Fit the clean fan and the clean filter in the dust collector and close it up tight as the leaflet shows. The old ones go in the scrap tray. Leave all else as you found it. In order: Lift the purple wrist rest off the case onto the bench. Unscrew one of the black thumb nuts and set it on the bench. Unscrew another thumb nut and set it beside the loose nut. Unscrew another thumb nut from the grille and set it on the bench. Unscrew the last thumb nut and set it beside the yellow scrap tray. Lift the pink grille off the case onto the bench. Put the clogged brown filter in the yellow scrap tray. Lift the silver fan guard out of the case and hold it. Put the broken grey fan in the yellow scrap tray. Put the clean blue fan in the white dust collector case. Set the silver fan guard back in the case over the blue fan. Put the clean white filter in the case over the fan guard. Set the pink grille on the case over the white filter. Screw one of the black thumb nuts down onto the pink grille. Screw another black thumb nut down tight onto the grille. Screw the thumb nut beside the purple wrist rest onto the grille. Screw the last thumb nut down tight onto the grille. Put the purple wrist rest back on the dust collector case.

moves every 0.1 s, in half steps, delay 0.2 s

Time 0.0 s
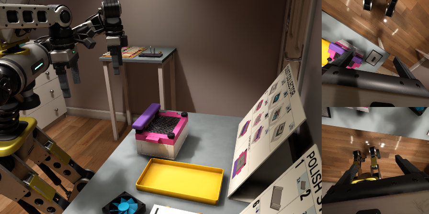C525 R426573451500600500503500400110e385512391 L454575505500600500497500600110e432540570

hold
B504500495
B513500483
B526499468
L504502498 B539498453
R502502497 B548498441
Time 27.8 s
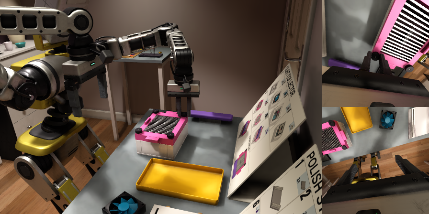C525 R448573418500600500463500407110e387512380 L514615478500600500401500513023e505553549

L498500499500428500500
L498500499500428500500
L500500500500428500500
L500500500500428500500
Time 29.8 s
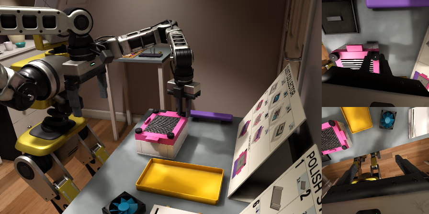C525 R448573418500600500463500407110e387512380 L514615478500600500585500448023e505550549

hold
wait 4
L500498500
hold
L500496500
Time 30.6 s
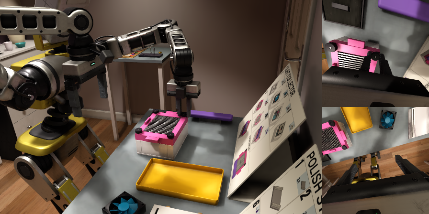C525 R449573418500600500463500407110e387512380 L514615478500600500593500464023e505549548

hold
L500500500
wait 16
L500500500500500500515
L500500500500500500513
hold
hold
hold
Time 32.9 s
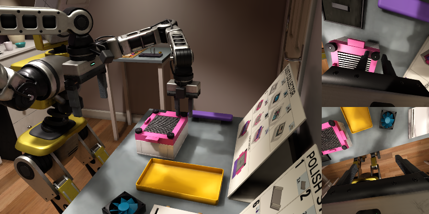C525 R448573418500600500463500407110e387512380 L514615478500600500593500464036e505549548

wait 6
L500500500500514500500
L500500500500538500500
L500500500500556500500
L500500500500562500500
L502500501500562500500
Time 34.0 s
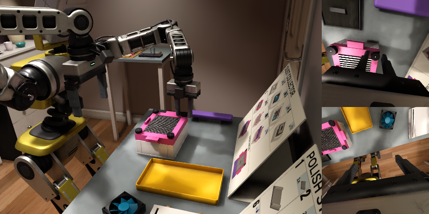C525 R448573418500600500463500407110e387512380 L514615478500600500588500452036e505550549

L502500501500560500500
L500500500500560500500
L500500500500562500500
L500500500500562500500
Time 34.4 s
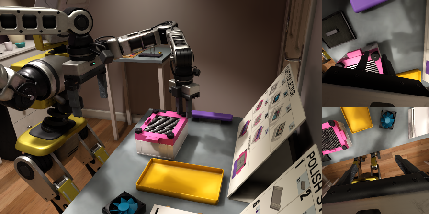C525 R448573418500600500463500407110e387512380 L514614478500600500557500418036e505551549

L500500500500560500500
L500500500500560500500
L499500502500562500500
L499500502500562500500
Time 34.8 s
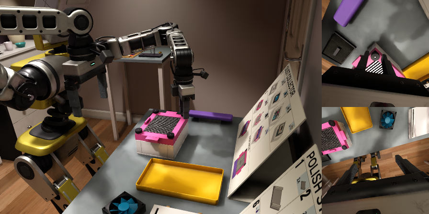C525 R448573418500600500463500407110e387512380 L514614478500600500514500401036e505553549

L500500500500562500500
L501500498499562502500
L501500498499560502500
L500500500498560499500
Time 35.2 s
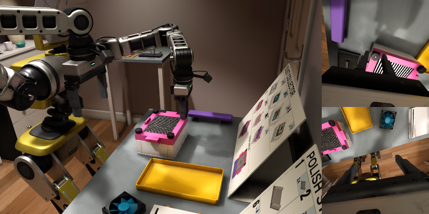C525 R448573418500600500463500407110e387512380 L514614478500600500468500405036e505554549

L500500500498562499500
L498500499500562500500
L500502500500560500500
L499502502500560500500
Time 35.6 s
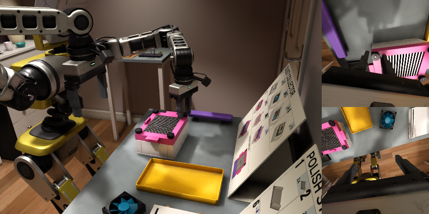C525 R448573418500600500463500407110e387512380 L514614478500600500433499426036e505555550

L499500502500562500500
L500498500500562500500
L501500498500562500500
L501500498500562500500
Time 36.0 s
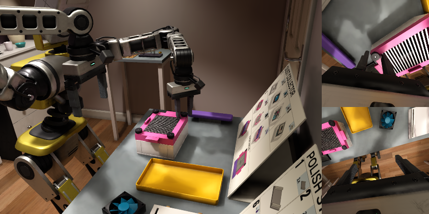C525 R448573418500600500463500407110e387512380 L514615478499600500405499469036e506557550

L500500500500560500500
L500500500500560500500
L500500500500548500500
L500500500500524500500
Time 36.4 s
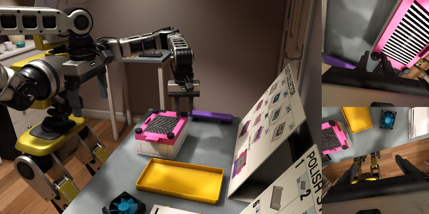C525 R448573418500600500463500407110e387512380 L514614478499600500400499509036e506557549

hold
hold
hold
hold
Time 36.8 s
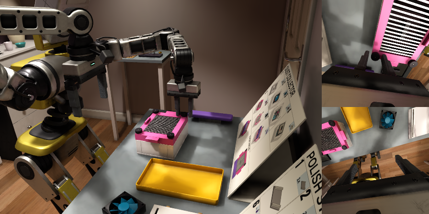C525 R448573418500600500463500407110e387512380 L514615478500600500407499536036e506558549

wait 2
L500500500500500500496
hold
L500500500500500500496
L500500500500500500496
L500500500500500500496
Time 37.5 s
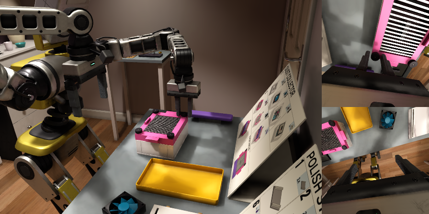C525 R448573418500600500463500407110e387512380 L514615478500600500407499536031e506558549

L500500500500500500496
L500500500500500500496
L500500500500500500496
hold
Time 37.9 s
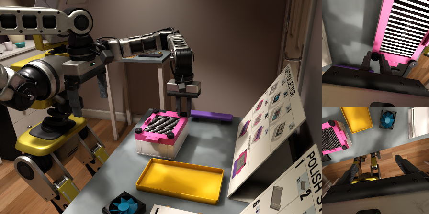C525 R448573418500600500463500407110e387512380 L514615478500600500407500536024e506558549

L500500500500500500496
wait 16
L500500500500484500500
L500500500500456500500
L500500500500436500500
L500500500500432500500
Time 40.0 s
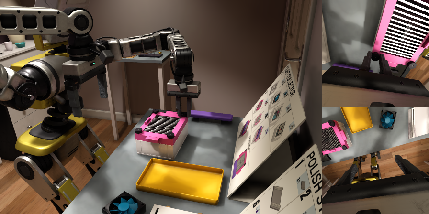C525 R448573418500600500463500407110e387512380 L514615478500600500404500528023e506558549

L500500500500432500500
L500500500500430500500
L500500500500430500500
L500500500500432500500
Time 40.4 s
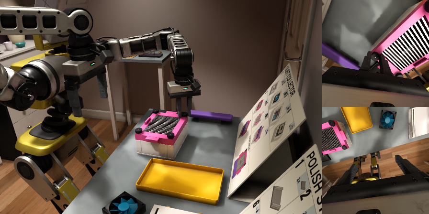C525 R448573418500600500463500407110e387512380 L514615478500600500403500477023e506558549

L500500500500432500500
L500500500500430500500
L500500500500430500500
L500500500500432500500
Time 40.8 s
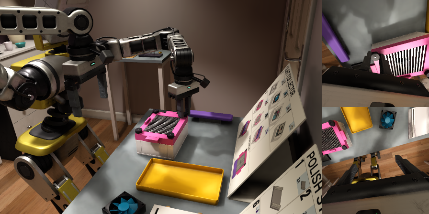C525 R448573418500600500463500407110e387512380 L514615478500600500427500431023e506558550

L500500500500446500500
L500500500500474500500
hold
hold
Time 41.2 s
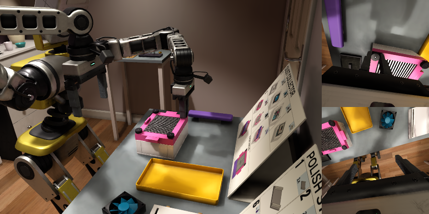C525 R448573418500600500463500407110e387512380 L514615478500600500463500407023e506558550

hold
hold
hold
L500498500
hold
hold
L500496500
L500500500
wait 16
L500500500500500500514
hold
hold
hold
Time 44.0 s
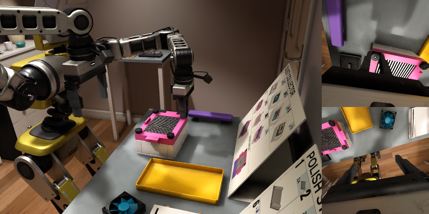C525 R448573418500600500463500407110e387512380 L514615478500600500463500407031e506558550

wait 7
L500500500500500500496
hold
L500500500500500500496
hold
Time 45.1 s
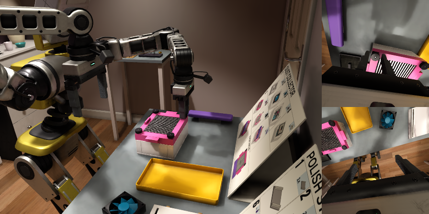C525 R448573418500600500463500407110e387512380 L514615478500600500463500407033e506558550

L500500500500500500496
hold
L500500500500500500496
hold
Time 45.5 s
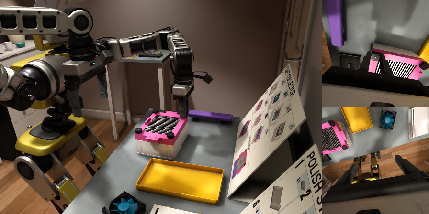C525 R448573418500600500463500407110e387512380 L514615478500600500463500407026e506558550

L500500500500500500496
hold
L500500500500500500496
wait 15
L500500500500496500500
L500500500500486500500
L500500500500474500500
L500500500500470500500
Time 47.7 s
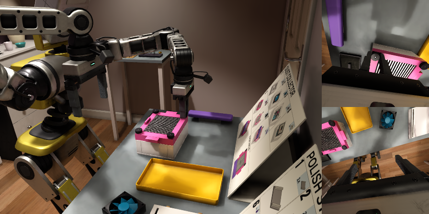C525 R448573418500600500463500407110e387512380 L514615478500600500464500407023e506558550

L500500500500470500500
L500500500500470500500
L500500500500468500500
L500500500500468500500
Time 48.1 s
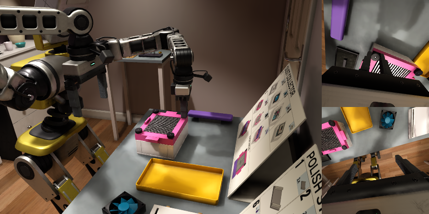C525 R448573418500600500463500407110e387512380 L514615478500600500484500401023e506557550

L500500500500470500500
L500500500500470500500
L500500500500470500500
L500500500500470500500
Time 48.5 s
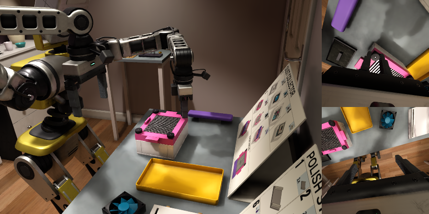C525 R448573418500600500463500407110e387512380 L514615478500600500508500400023e506557550

L500500500500470500500
L500500500500470500500
L500500500500470500500
L500500500500470500500
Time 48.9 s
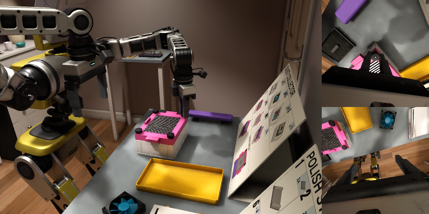C525 R448573418500600500463500407110e387512380 L514615478500600500531500405023e506557550

L500500500500468500500
L500500500500468500500
L500500500500472500500
hold
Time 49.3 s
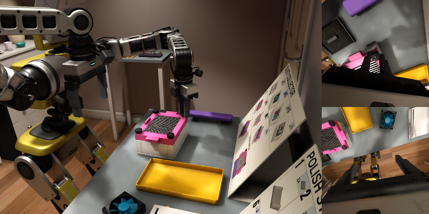C525 R448573418500600500463500407110e387512380 L514614478500600500552500415023e506557550

L500500500499496502500
hold
hold
L500500500500496500500
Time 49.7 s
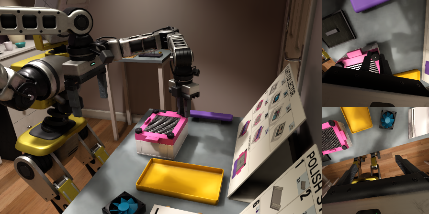C525 R448573418500600500463500407110e387512380 L514614478500600499562500422023e506557550

L500500500500478500500
L500500500500462500500
L500500500500456500500
L500500500500454500500
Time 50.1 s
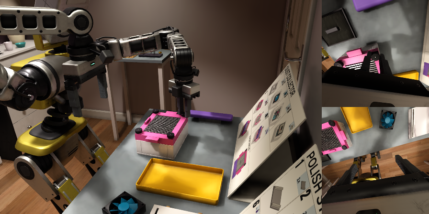C525 R448573418500600500463500407110e387512380 L514614478500600499568500427023e506557550

L500500500502454501500
L500500500502458501500
L500500500500476500500
L500500500500492500500
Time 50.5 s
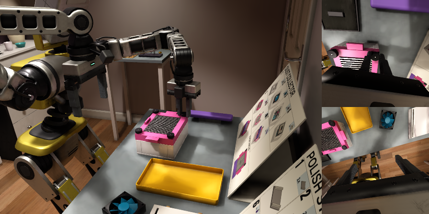C525 R448573418500600500463500407110e387512380 L514614478500600499589500454023e506557550

hold
hold
L500500500500500500514
hold
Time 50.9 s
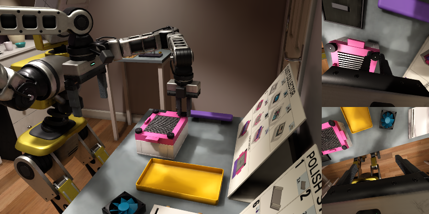C525 R448573418500600500463500407110e387512380 L514614478500600500593500464023e506557550

hold
hold
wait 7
L500500500500506500500
L500500500500528500500
